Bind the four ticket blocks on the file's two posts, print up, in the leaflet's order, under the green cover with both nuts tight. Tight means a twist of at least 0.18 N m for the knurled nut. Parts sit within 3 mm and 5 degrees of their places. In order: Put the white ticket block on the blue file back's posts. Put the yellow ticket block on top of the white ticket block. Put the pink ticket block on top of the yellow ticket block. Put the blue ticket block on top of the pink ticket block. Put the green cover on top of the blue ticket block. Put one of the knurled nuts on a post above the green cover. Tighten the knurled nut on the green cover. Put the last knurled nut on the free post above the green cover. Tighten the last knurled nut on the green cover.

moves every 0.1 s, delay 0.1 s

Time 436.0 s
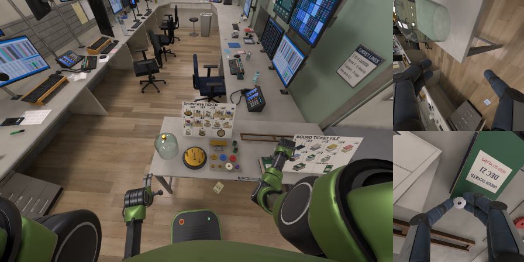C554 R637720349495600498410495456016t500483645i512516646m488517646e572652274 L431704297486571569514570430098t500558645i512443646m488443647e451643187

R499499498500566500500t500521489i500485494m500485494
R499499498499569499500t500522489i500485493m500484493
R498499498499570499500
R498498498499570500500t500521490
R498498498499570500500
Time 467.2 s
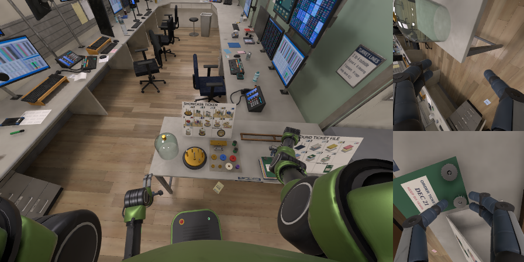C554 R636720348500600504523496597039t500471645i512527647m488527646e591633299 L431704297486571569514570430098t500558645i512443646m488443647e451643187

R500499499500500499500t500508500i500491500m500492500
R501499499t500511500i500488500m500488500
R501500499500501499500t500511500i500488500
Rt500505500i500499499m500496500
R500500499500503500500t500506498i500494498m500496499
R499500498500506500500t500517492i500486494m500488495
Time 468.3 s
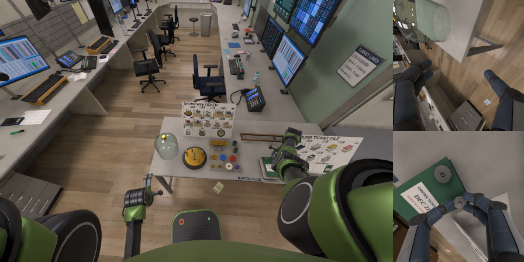C554 R637721348502600504544496589014t500484643i512516646m488515645e593631300 L431704297486571569514570430098t500558645i512443646m488443647e451643187

R499498499500533500500t500525487i500477490m500480491
R499499499500533500500
R499499499500532500500
R499499499500523500500
hold
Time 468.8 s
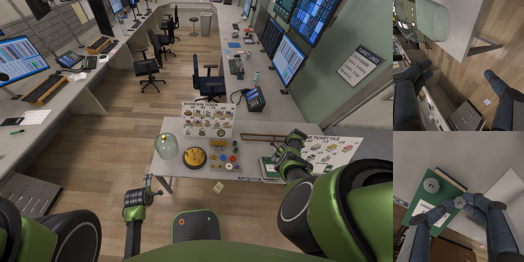C554 R636721348504600502577496564014t500484643i512516646m488515645e596631298 L431704297486571569514570430098t500558645i512443646m488443647e451643187

R499498498501505500500
hold
hold
hold
hold
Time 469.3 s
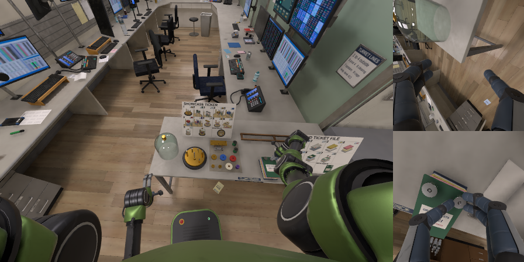C554 R636721348504600502586495551014t500484643i512515646m488515645e595632296 L431704297486571569513570430098t500558645i512443646m488443647e451643186

R499499499500514500500
R498499499500526500500
R498499499500526500500
hold
hold
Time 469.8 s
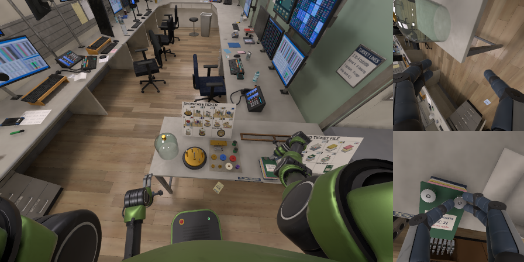C554 R636721349505600501595495531014t500484643i512515646m488516645e595634294 L431704297486571569514570430098t500558645i512443646m488443647e451643186

hold
hold
R499499498500511500500
R499499499500522500500
R498499499500531500500
R498498499500532500500
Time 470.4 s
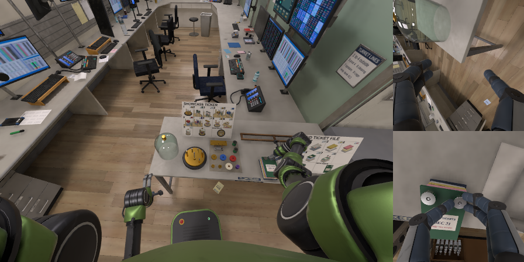C554 R636721348505600501597495524014t500484643i512515646m488516645e594635292 L431704297486571569514570430098t500558645i512443646m488443647e451643186

R498499498500524500500
hold
R499499499501506500500t500524488i500480491m500477490
hold
hold
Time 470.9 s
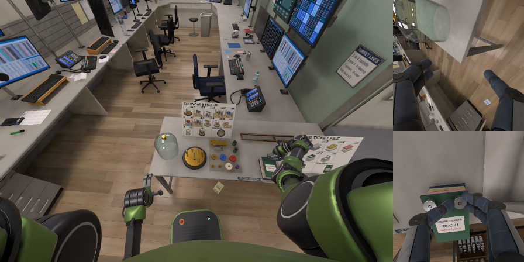C554 R636721349505600499600495492014t500484643i512515646m488517646e592638289 L431704297486571569513570430098t500558645i512443646m488443647e451643187

hold
Rt500513495i500489496m500488496
R499498500t500499500i500499500m500499500
Rt500498500i500501500m500501500
Rt500498500i500503500m500502500
Rt500497500i500504500m500503500
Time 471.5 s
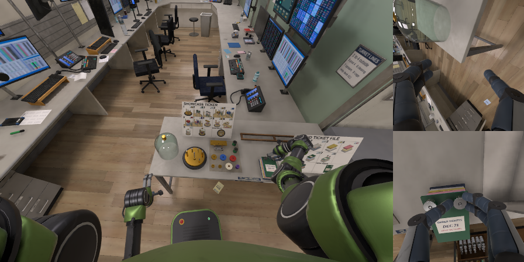C554 R636721349505600500600495491018t500482644i512515646m488519646e593638289 L431704297486571569513570430098t500558645i512443646m488443647e451643187

R499499498500501500500t500492501i500511500m500508500
Rt500490501i500513500m500509500
Rt500493501i500509500m500507500
Rt500496501i500504500m500503500
hold
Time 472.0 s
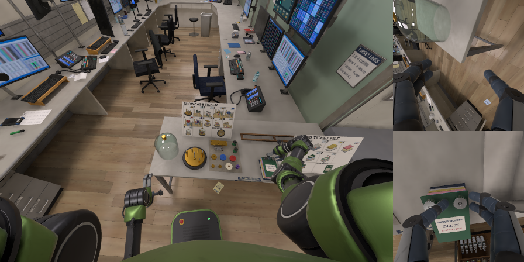C554 R636721349505600499599495490038t500473645i512528646m488528646e593638289 L431704297486571569514570430098t500558645i512443646m488443647e451643187

R499498499
Rt500499500
R499493499
R498484499
R497479497503501498500
R493479494508504495500
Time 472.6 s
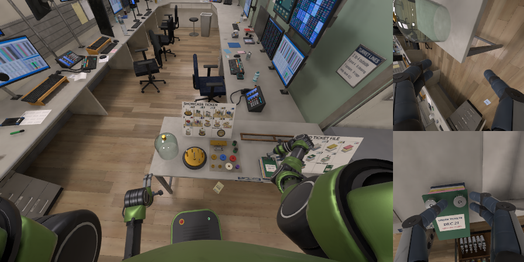C554 R636718349505600499599495490040t500471645i512528646m488528646e592639288 L431704297486571569513570430098t500558645i512443646m488443647e451643187

R488483487515507491500
R484486481522511487500
R479486474528516485500
R474485468532520485500
R469482462533524488500
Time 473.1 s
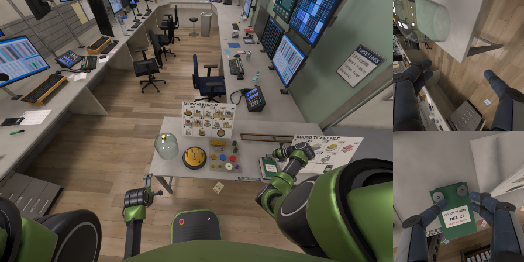C554 R631712343521595523596485474040t500471645i512528646m488528646e576652270 L431704297486571569514570430098t500558645i512443646m488443647e451643187

R465480457533527493500
R467480459529526497500
R473484467522521500500
R483489478515514501500
R491495489508508501500
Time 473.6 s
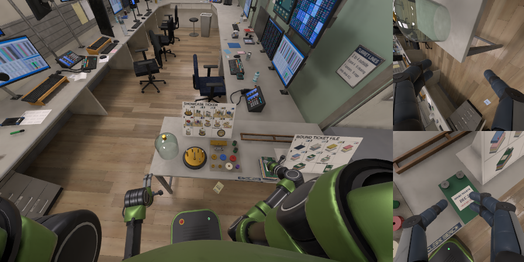C554 R620704329539579548580496440040t500471645i512528646m488528646e545658243 L431704298486571569514570430098t500558645i512443646m488443647e452643187

hold
R500500499
hold
hold
hold
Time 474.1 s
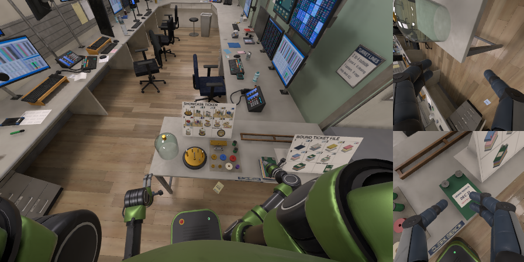C554 R618703327541577549577500436040t500471645i512528646m488528646e539657239 L431704298486571569514570430098t500558645i512443646m488443647e451643187

hold
hold
hold
hold
hold
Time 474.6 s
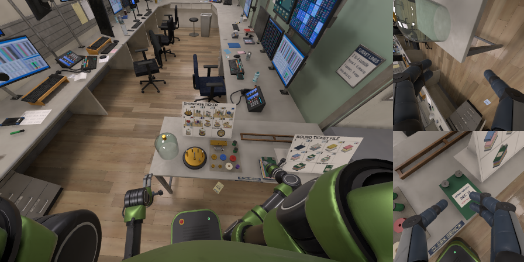C554 R618703327541577550577500436040t500471645i512528646m488528646e539657239 L431704298486571569514570430098t500558645i512443646m488443647e452643187

hold
hold
hold
hold
hold
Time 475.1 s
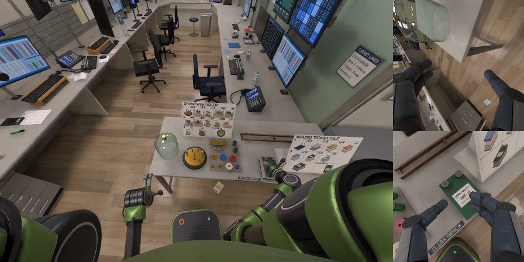C554 R618703327541577549577500436040t500471645i512528646m488528646e539657239 L431704298486571569514570430098t500558645i512443646m488443647e452643187

done
